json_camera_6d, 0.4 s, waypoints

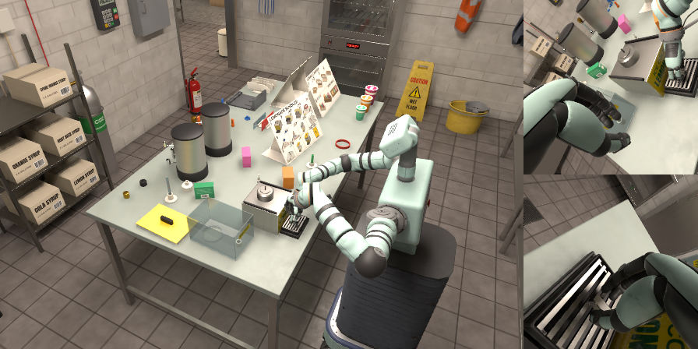R 158 214 1785, -9 72 69, -42 60 -68, 24, tips 13 21 105, 18 57 105, 3 58 105. L 123 150 1424, 0 79 61, 55 51 -66, 18, tips 13 -24 104, 18 -55 106, 3 -54 105. Base. Camera 1314, 0 -79 -61
{"right": {"position": [0.158, 0.214, 1.785], "rotation": [0.904, 0.348, -0.249, -0.419, 0.600, -0.682], "gripper": 0.024, "thumb": [0.013, 0.021, 0.105], "index": [0.018, 0.057, 0.105], "middle": [0.003, 0.058, 0.105]}, "left": {"position": [0.123, 0.150, 1.424], "rotation": [0.833, -0.339, 0.437, 0.553, 0.512, -0.658], "gripper": 0.018, "thumb": [0.013, -0.024, 0.104], "index": [0.018, -0.055, 0.106], "middle": [0.003, -0.054, 0.105]}, "base": [0.000, 0.000, 0.000]}

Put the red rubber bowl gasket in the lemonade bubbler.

{"right": {"position": [0.173, 0.148, 1.762], "rotation": [0.875, 0.379, -0.302, -0.479, 0.582, -0.657], "gripper": 0.024, "thumb": [0.013, 0.021, 0.105], "index": [0.018, 0.057, 0.105], "middle": [0.003, 0.058, 0.105]}, "left": {"position": [0.123, 0.150, 1.424], "rotation": [0.833, -0.339, 0.437, 0.553, 0.512, -0.658], "gripper": 0.018, "thumb": [0.013, -0.024, 0.104], "index": [0.017, -0.056, 0.105], "middle": [0.003, -0.054, 0.105]}, "base": [0.000, 0.000, 0.000]}
